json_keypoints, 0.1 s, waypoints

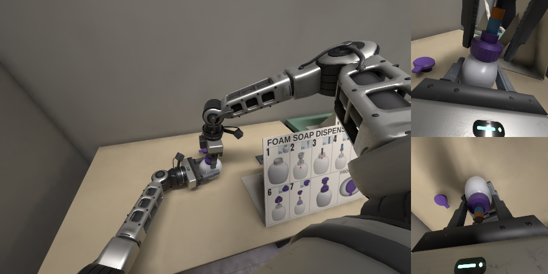R 423 -203 106, 0 0 -100, -96 28 0, 57. L 426 -210 56, -2 -100 -9, -100 2 0, 66. Base. Head -25 41. Camera 117 -35 523, 68 -32 -66, -42 -91 0
{"right": {"points": [422.6, -203.5, 226.4, 459.6, -213.7, 106.3, 385.5, -192.4, 106.4]}, "left": {"points": [428.0, -90.9, 67.0, 382.9, -209.4, 55.5, 468.4, -211.2, 55.8]}, "base": [0.0, 0.0, 0.000], "head": [-0.433, 0.718]}

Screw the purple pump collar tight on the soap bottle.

{"right": {"points": [422.8, -203.3, 226.5, 460.6, -209.3, 106.4, 384.5, -196.6, 106.6]}, "left": {"points": [427.6, -90.5, 67.6, 386.5, -209.2, 56.0, 463.7, -210.8, 56.4]}, "base": [-0.6, 0.1, 0.000], "head": [-0.427, 0.718]}
